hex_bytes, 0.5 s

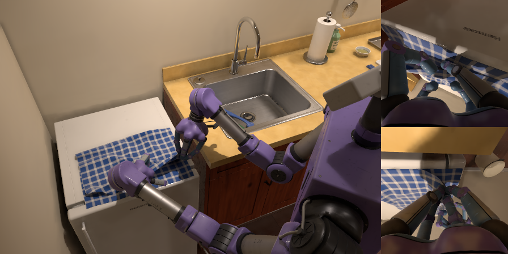R -29 1009 867, -28 93 -22, -29 -30 -91, 0, tips 0 -11 184, 11 4 181, -2 7 182, -12 -6 182. L -186 1065 781, 14 82 55, -19 57 -80, 15, tips 0 0 179, 34 0 132, 0 -35 132, -34 0 132. Camera 1935, 0 70 72, 100 0 0

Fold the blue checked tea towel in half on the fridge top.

800800800800800800FFF80080080080080080080080080080080080068D80B8037DE7AC777EBF800800800800800800800800800800800800
